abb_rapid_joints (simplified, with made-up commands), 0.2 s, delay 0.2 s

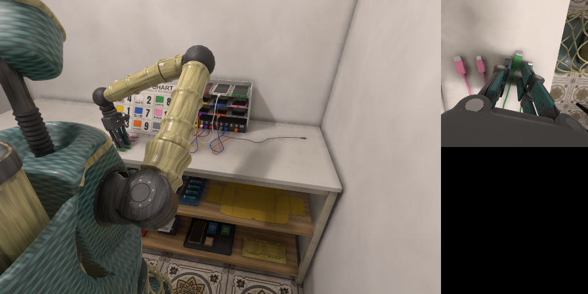R joints 119 7 68 107 117 78 12, 560 145 784, -5 -21 -98, -97 23 0, 23. Torso joints 406. Base. Camera -329 -453 1392, 84 11 -54, 15 -99 3
MoveAbsJ [118.9,6.9,67.6,107.3,116.9,77.9,11.9], v10, fine, tool0;
g_MoveTo 22.9;
Set_torso [406.0];
Set_base [0.0,0.0,0.0];

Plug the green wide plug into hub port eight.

MoveAbsJ [118.1,9.8,67.9,109.7,114.0,72.9,12.6], v60, fine, tool0;
